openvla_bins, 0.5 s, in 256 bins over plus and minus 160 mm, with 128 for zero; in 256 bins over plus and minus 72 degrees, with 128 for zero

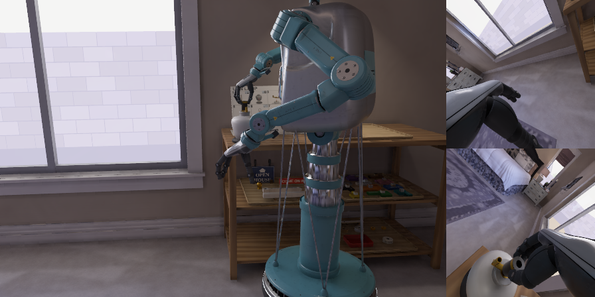R 105 -233 1727, 2 98 22, -100 4 -5, 21, tips 15 27 124, 24 63 125, 6 63 125. L 45 97 1160, 2 98 22, 84 11 -53, 96, tips 15 12 123, 21 -106 124, 4 -106 125. Base. Camera 1097, -2 -98 -22

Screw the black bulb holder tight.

128 127 130 130 218 149 17 128 128 128 128 128 128 128 128 128 128 128 128 128 128 128 255 128 128 128 128 128 128 128 128 128 128 128 128
